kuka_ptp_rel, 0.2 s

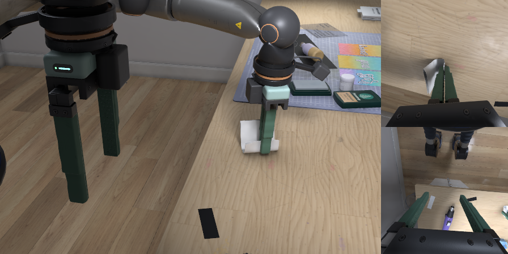R joints 105 15 -87 104 -74 92 -90, 347 -2 950, 0 0 -100, 0 100 0, 80. L joints 74 51 -80 74 -102 89 43, 502 380 779, -4 8 -100, 35 -93 -9, 2. Torso joints 258. Camera 548 -410 1231, -20 86 -47, 97 23 -1

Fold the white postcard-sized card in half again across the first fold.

R: PTP_REL {A1 0.03, A2 0.00, A3 0.02, A4 0.06, A5 0.01, A6 0.00, A7 0.06}
L: PTP_REL {A1 -1.15, A2 4.09, A3 2.86, A4 1.30, A5 4.41, A6 -3.03, A7 -3.36}
L: GRIP(0.5)
